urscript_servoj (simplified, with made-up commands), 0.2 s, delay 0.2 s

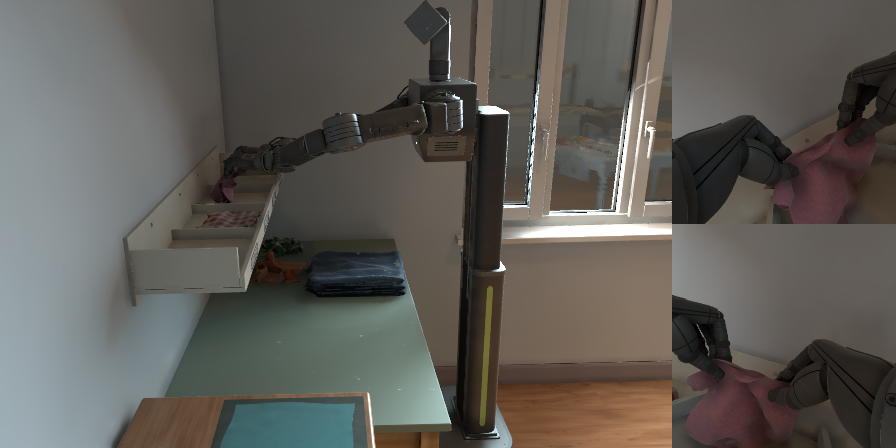R joints 56 29 -63 77 -10 -14 96, 714 -51 447, 55 59 -60, 74 0 67, 0, tips 15 28 106, 17 41 105, 5 40 106, -11 39 103, -23 75 92. L joints 87 26 -110 82 -12 -41 128, 714 37 449, 63 -35 -70, -74 0 -67, 0, tips 14 -28 106, 19 -41 105, 2 -40 106, -10 -39 103, -23 -40 92. Torso joints 940. Base. Camera 390 1869 867, 0 -95 -31, -100 1 -2
right: servoj([0.9785, 0.5043, -1.1079, 1.3477, -0.1731, -0.2470, 1.6704])
right: rq_move(255)
right: set_thumb([0.015, 0.028, 0.106])
right: set_index([0.017, 0.041, 0.105])
right: set_middle([0.005, 0.040, 0.106])
right: set_ring([-0.011, 0.039, 0.103])
right: set_little([-0.023, 0.075, 0.092])
left: servoj([1.5138, 0.4550, -1.9217, 1.4341, -0.2179, -0.7127, 2.2405])
left: rq_move(255)
left: set_thumb([0.014, -0.028, 0.106])
left: set_index([0.019, -0.041, 0.105])
left: set_middle([0.002, -0.040, 0.106])
left: set_ring([-0.010, -0.039, 0.103])
left: set_little([-0.023, -0.040, 0.092])
set_torso([0.940])
set_base([0.000, 0.000, 0.0000])

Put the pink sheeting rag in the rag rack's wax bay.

right: servoj([0.9686, 0.5244, -1.1260, 1.3838, -0.1496, -0.2723, 1.6725])
right: set_thumb([0.015, 0.052, 0.096])
right: set_index([0.016, 0.029, 0.100])
right: set_middle([0.004, 0.033, 0.102])
right: set_ring([-0.011, 0.038, 0.103])
left: servoj([1.5127, 0.4701, -1.9299, 1.4732, -0.1881, -0.7277, 2.2238])
left: set_thumb([0.015, -0.056, 0.094])
left: set_index([0.016, -0.028, 0.099])
left: set_middle([0.004, -0.033, 0.102])
left: set_ring([-0.010, -0.039, 0.102])
set_base([0.000, 0.000, 0.0001])
